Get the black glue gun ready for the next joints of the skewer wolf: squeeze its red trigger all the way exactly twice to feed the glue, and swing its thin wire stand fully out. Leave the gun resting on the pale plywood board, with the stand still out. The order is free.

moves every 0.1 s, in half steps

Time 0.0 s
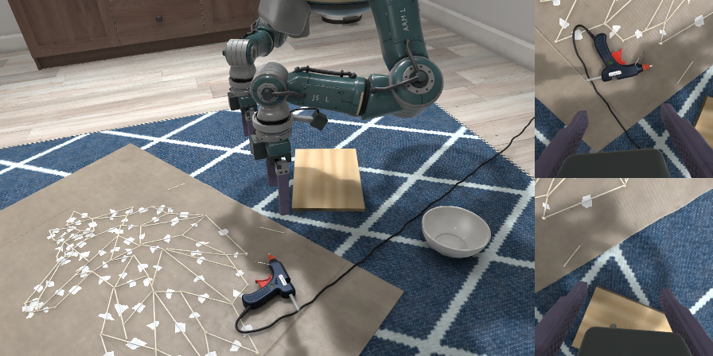C537 R477634475500600500475500597080e494578528 L496623406500600500475500597080e551567404

hold
R500506500 L500506500
R500518500e500518500 L500518500e500518500
R500530500e500534500 L500530500e500532500
R502532501e500538500 L500532500e500536500
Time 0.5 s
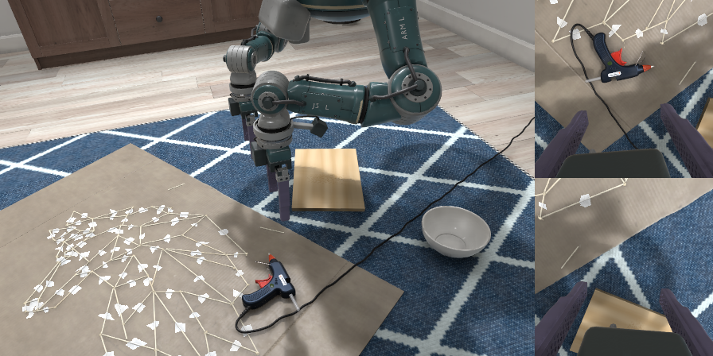C537 R477638475500600500475500597080e495581528 L496627406500600500475500597080e551570404

R500522500e500524500 L500522500e500524500
R500510500
hold
hold
L496516498499494502500
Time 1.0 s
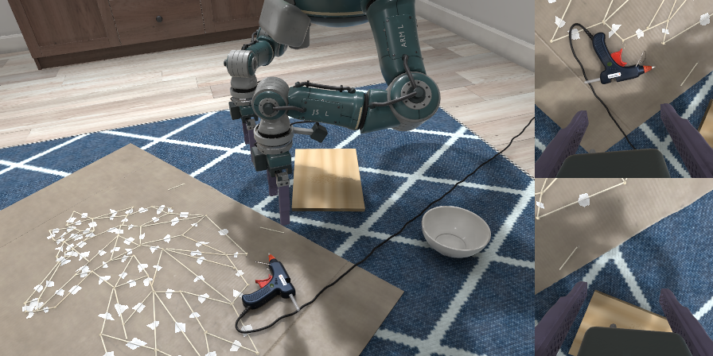C537 R477640475500600500475500597080e495584528 L495629406500600500475500597080e551573404

L494534499499488502500
L491558495498478504500
L486576492497472505500
L485588490496468507500
L483590489496466507500
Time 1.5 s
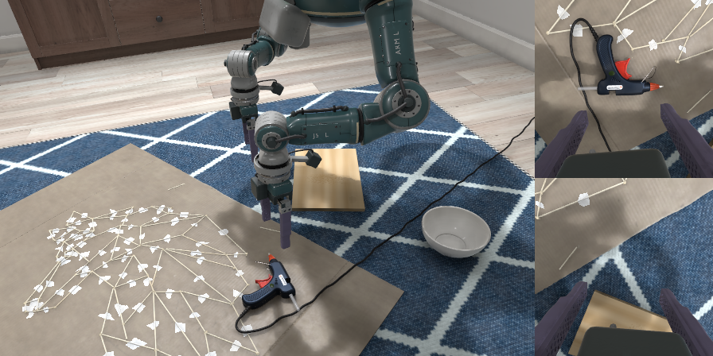C537 R477640475500600500475500597080e495584528 L493647404496600498454501589080e550578410

L484588487495466509500
L484582487496470507500
L489564492495476504500
L492544493495482504500
L496522495
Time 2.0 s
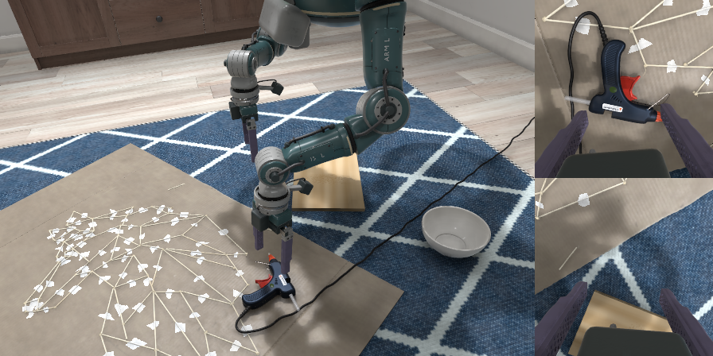C537 R477640475500600500475500597080e495584528 L490663402493600494436501577080e544583417

hold
hold
L500500500
hold
L493508496498500504500
L484518487493500508500
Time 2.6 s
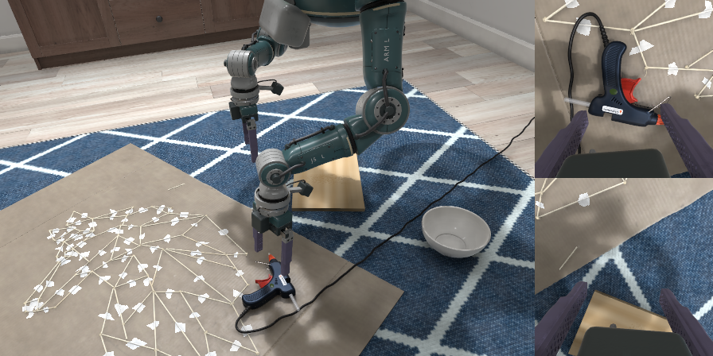C537 R477640475500600500475500597080e495584528 L489664401492599493436500577080e544584418

L477532476489500512500
L470546468486500517500
L474550472486500517500
L487546486
L498540499
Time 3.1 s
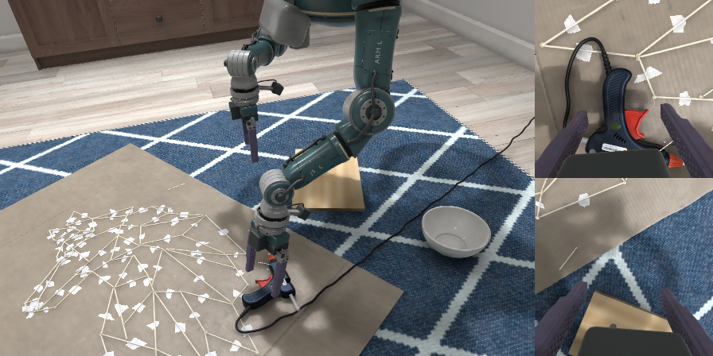C537 R477640475500600500475500597080e495584528 L484675395481597484436500577080e538585421

L504534502
L504530502
L504528502
L502520501
L499510502
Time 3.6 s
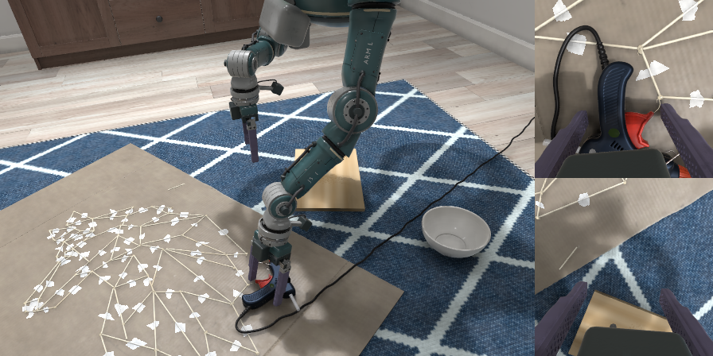C537 R477640475500600500475500597080e495584528 L484682396480597484436500577080e531585423

hold
hold
L501500498499500502460
L501500498499500502460
L502500501500500500460
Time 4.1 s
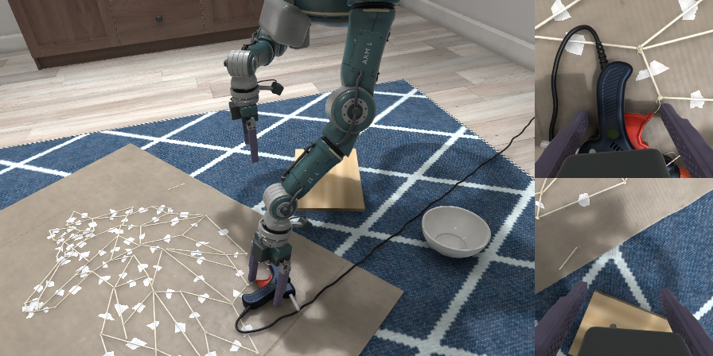C537 R477640475500600500475500597080e495584528 L484682396480596483436500577080e531585423

hold
L500500500500500500460
L500500500500500500460
L500500500500500500460
L500500500500500500490
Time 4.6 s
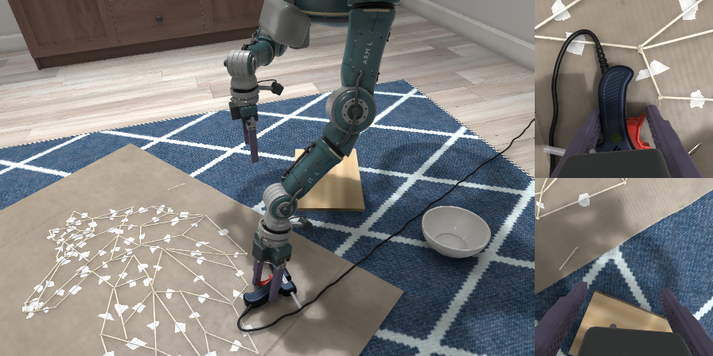C537 R477640475500600500475500597080e495584528 L484682396480597483436500577045e531585423

L500500500500500500490
L500500500500500500490
L500500500500500500490
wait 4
L500500500500500500518
hold
hold
hold
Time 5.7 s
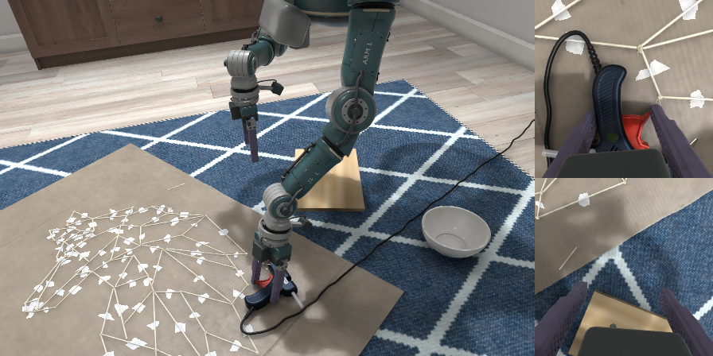C537 R477640475500600500475500597080e495584528 L484682396480597483436500577062e531585423

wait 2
L500500500500500500460
L500500500500500500460
L500500500500500500460
L500500500500500500460
L500500500500500500490
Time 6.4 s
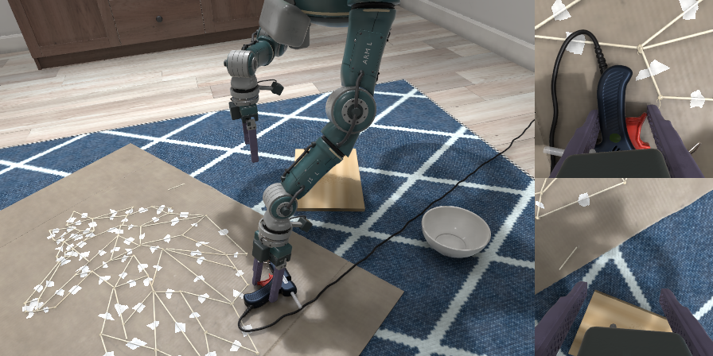C537 R477640475500600500475500597080e495584528 L484682396480597483436500577047e531585423

L500500500500500500490
L500500500500500500490
L500500500500500500490
L500500500500500500490
L500500500500500500490
L500500500500500500490
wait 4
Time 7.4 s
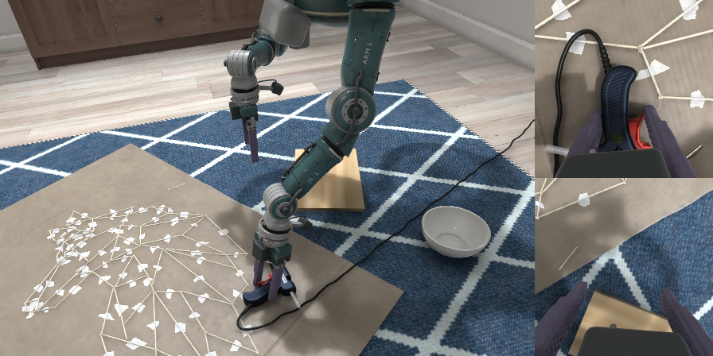C537 R477640475500600500475500597080e495584528 L484682396480597483436500577044e531585423

R496492503491498500470 L500480500
R495486504481498497500 L498460504502500501500
R495482509477498497500 L497436519509502505500
R495482509477496497500 L496426537520502509500
R493480508477496497500 L495428552530504512500
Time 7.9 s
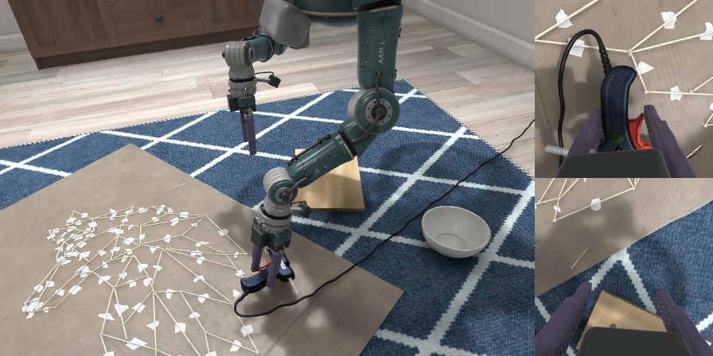C537 R476637477502599486473514595066e495586536 L484671400477597489436494577044e543585421

R493480505475496496500 L495440561534506514500
R491480504475498496500 L492450566535504515500
R491480504475498496500 L490454569537504515500
R492478507475496496500 L490454569539504516500
R493478508475496496500 L491456568537504515500
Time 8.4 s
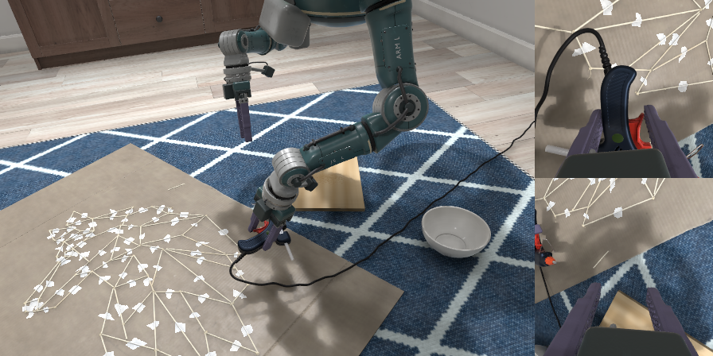C537 R474631478506593465471536589050e497586547 L482658416466592520442463572044e553582418

R494478506475496496500 L493454564537504515500
R494478506475496496500 L494454565537504515500
R493478505475496496500 L493452564536504517500
R492478507475496496500 L493454564536504517500
R493478508475498496500 L493454564537504515500
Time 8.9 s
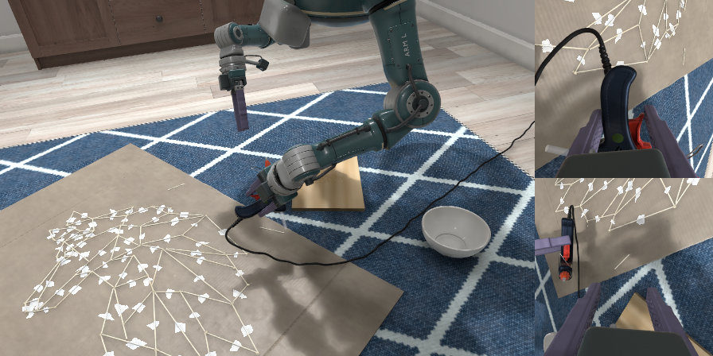C537 R473626480510583445470555578050e499585557 L481646432455576548451435558044e557582419

R493476508475498496500 L494454565537506515500
R496476507475496496500 L494452565537506515500
R493476508475496496500 L494450565537504515500
R493478510475496496500 L493450564535504515500
R493476510475496496500 L493450564535504515500
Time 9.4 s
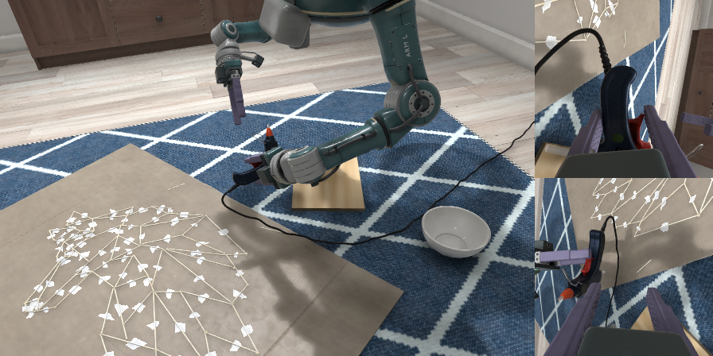C537 R471620482515569429470572563050e501583564 L479634449449550570463414535044e559584424

R493476510475496496500 L491448563537504515500
R493476510475498496500 L490448561537504515500
R493476510475498496500 L491448559537504515500
R493476508475496496500 L494448558534504516500
R493474510475496496500 L497448560534504516500
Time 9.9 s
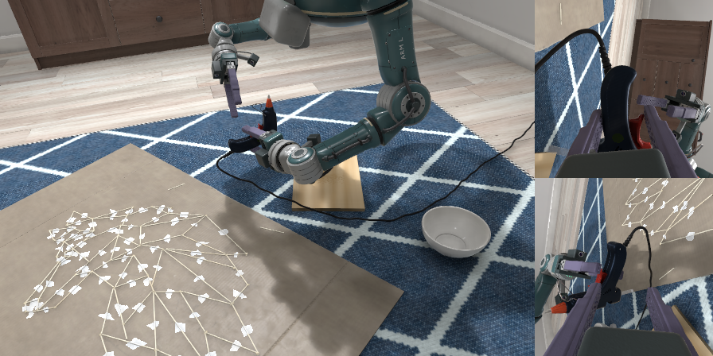C537 R469613484519551416472585545050e503582567 L477621464447519583476403506044e557586431

R493474510475496496500 L500448559535506515500
R494476511475498496500 L499448561537506515500
R495476509477498497500 L496448557535504515500
R495476509477496497500 L497454548532504513500
R495480509480496496500 L499464536524502511500
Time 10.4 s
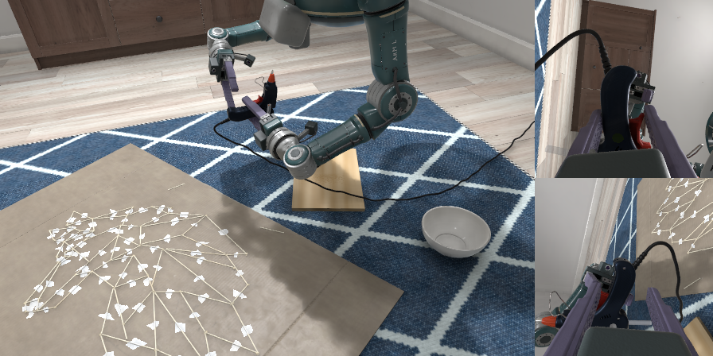C537 R468607487523531408473593525050e503582567 L477608479450486586488403477044e553589440

R495488504488498498500 L499480520514502508500
L499492506
hold
R501500498
hold
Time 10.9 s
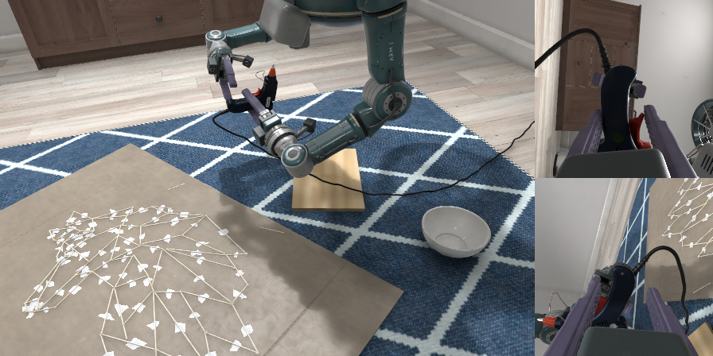C537 R467605488524526406474595519050e503583566 L477605481452479585491405471044e552589442

R503502495
R505506482501500498500
R511510467500502496500 L500500500
R514514457
R513514455501502498500
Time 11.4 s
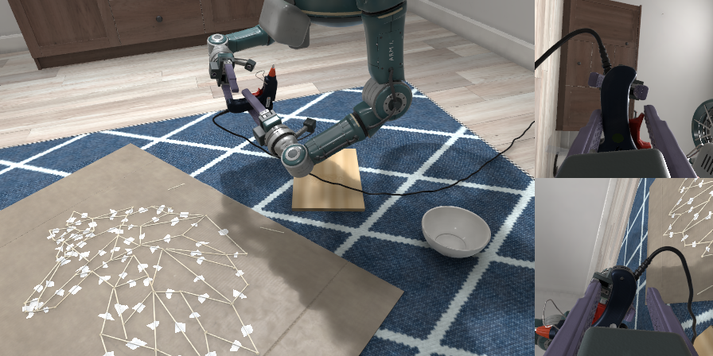C537 R469607482524525406476595520050e504584563 L477605482452479585491405471044e552589442

R512512461501502498500
R505508473501502498500
hold
R499500497
hold
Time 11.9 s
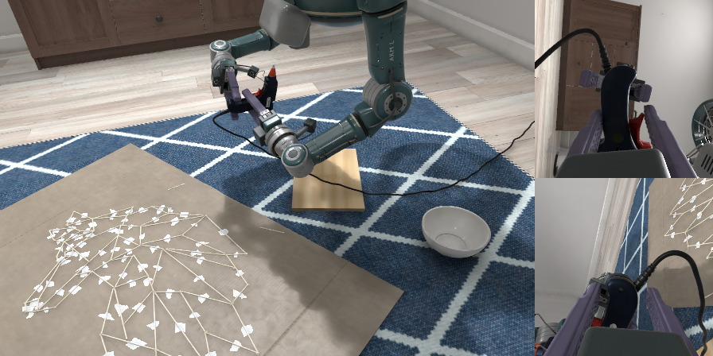C537 R471609476523526406477595520050e504586560 L477605481452479585491405471044e552589442

R502500501500500500460
R500500500500500500460
R500500500500500500460
hold
R500500500500500500460
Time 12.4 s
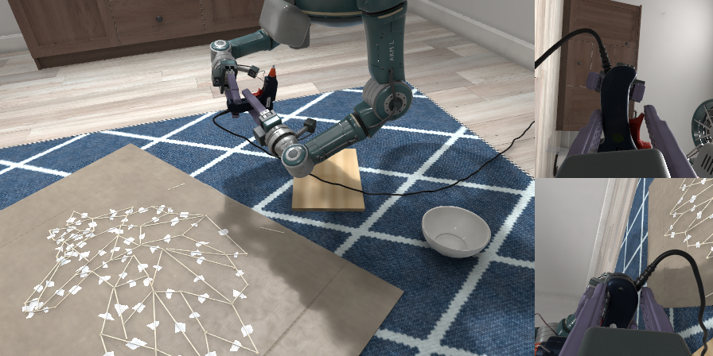C537 R471609476523526406477595520032e504586560 L477605481452479585491405471044e552589442

hold
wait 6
L500498500500500500518
hold
hold
hold
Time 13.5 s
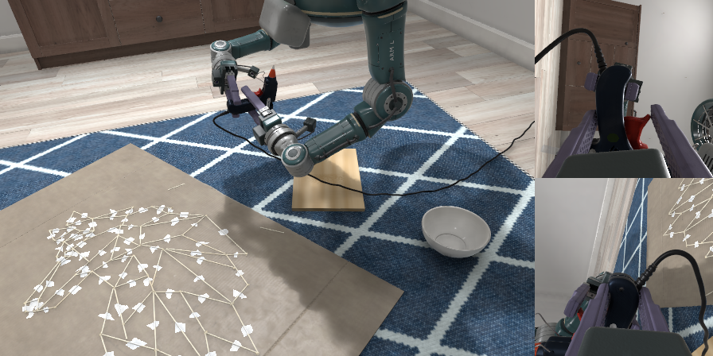C537 R471609476523526406477595521030e504586560 L477605481452479585491405471062e552589442

hold
hold
L505504491
L512506477
L521498461
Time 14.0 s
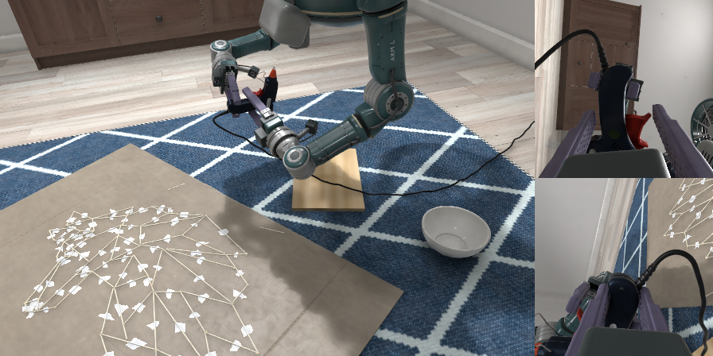C537 R471609476523526406477595521030e505586560 L478605479452479585491405471063e553589441

L527480453
L528450456499500502500
L525418466
L522398476500500504500
L520392479
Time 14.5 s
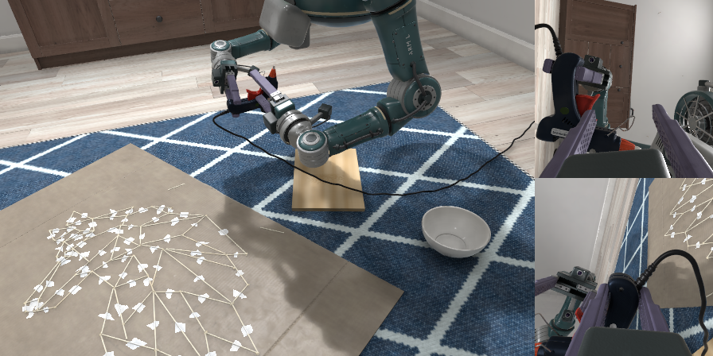C537 R471609476523526406477595520030e504586560 L485588469452480585492404473062e563585436

L514398487502500505500
L507412499
L495438518
L481466535
L474494540
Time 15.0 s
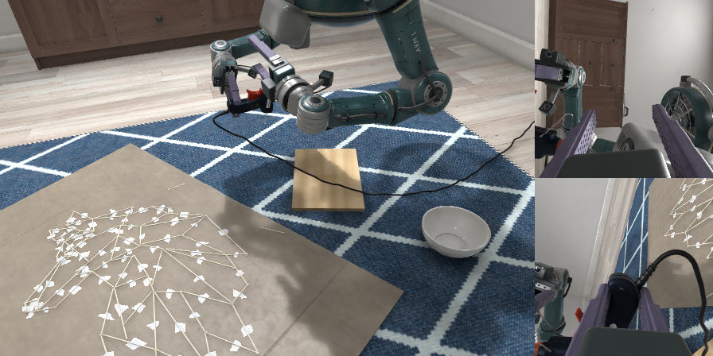C537 R471609476523526406477595521030e504586560 L484572473452479585493404473062e567583435

L474518527
L477532513
L479534505
L482534504
L486534504
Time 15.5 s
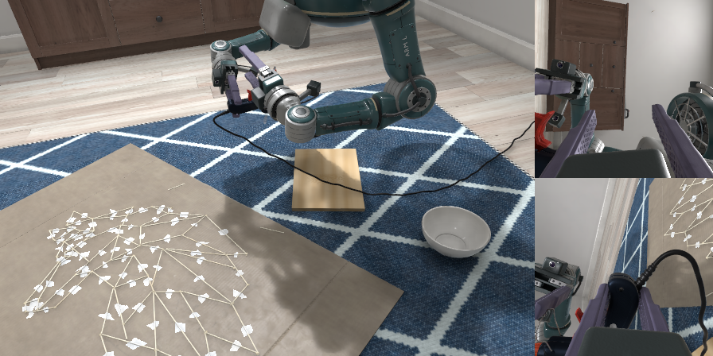C537 R471609476524526406476595520030e505586560 L479580476452478585494404472062e562586437

L490532506
L494528506
L497520505
L499512502
L499500497
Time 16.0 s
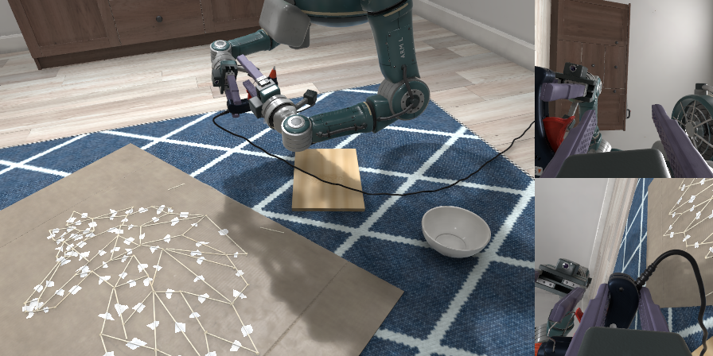C537 R471609476523526406476595521030e504586560 L477584477452478585494404472061e559587438

L498488495
L499484488
L507492479
L515502467
L523508458
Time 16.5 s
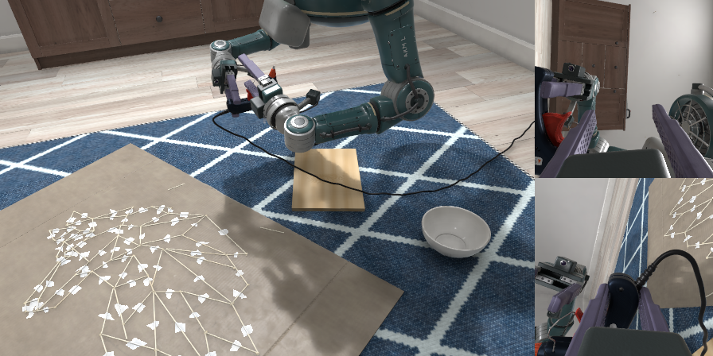C537 R471609476523526406477595521030e504586560 L479583472452479585493404472062e560586436

L525510457
L521510466
L511506479
hold
hold
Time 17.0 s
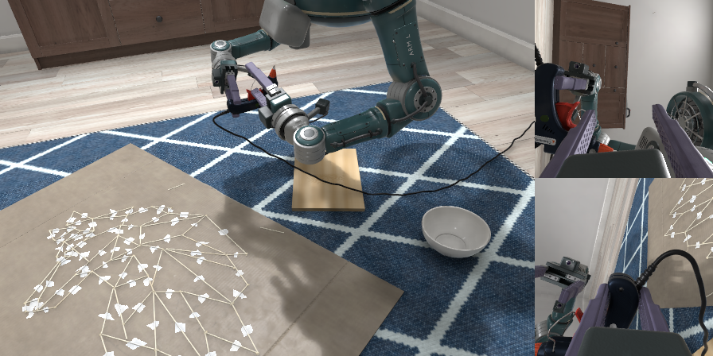C537 R471609476523526406477595521030e504586560 L483585465452479585493404472062e562585433

hold
L500500500
R502500501500498500500 L501500498500500500518
R514508503500488509500 L507502488
R529518504499478518500 L514506478
R538526505499470522500 L521510466
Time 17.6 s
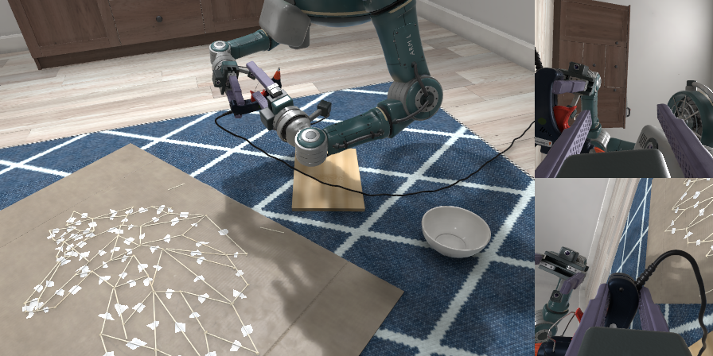C537 R474611477529527408470593518030e504585560 L484585463452479585494404472077e563585432

R540530506499468522500 L524510460
R539530507498468524500 L521510461
R539528507498468524500 L515508472
R541528508498468524500 L509504484
R541528508500468525500
